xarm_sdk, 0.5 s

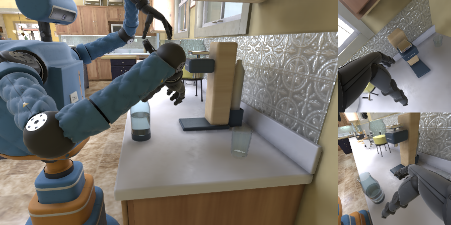R 473 -241 1133, -45 50 -74, 79 61 -7, 96, tips 17 -13 122, 29 106 123, 6 107 125, -18 107 121. L 493 94 1330, 0 0 -100, -100 0 0, 96, tips 17 13 122, 29 -106 123, 6 -107 125, -18 -107 121. Camera 416 -889 1309, 13 93 -34, 99 -14 1
right.set_servo_cartesian([472.6, -240.6, 1133.0, -174.3, -42.2, 123.8])
right.set_gripper_position(850)
right.move_thumb(16.8, -12.7, 121.9)
right.move_index(29.1, 106.0, 123.5)
right.move_middle(5.6, 107.0, 124.6)
right.move_ring(-18.0, 106.8, 121.1)
left.set_servo_cartesian([492.6, 93.9, 1330.5, 179.8, 0.0, -90.0])
left.set_gripper_position(850)
left.move_thumb(16.9, 12.7, 122.0)
left.move_index(29.1, -106.0, 123.5)
left.move_middle(5.6, -106.9, 124.6)
left.move_ring(-18.0, -107.0, 121.0)

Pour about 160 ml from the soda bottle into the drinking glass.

right.set_servo_cartesian([451.2, -226.4, 1087.0, -186.6, -65.3, 130.9])
left.set_servo_cartesian([492.7, 94.1, 1330.3, 179.9, 0.0, -89.9])
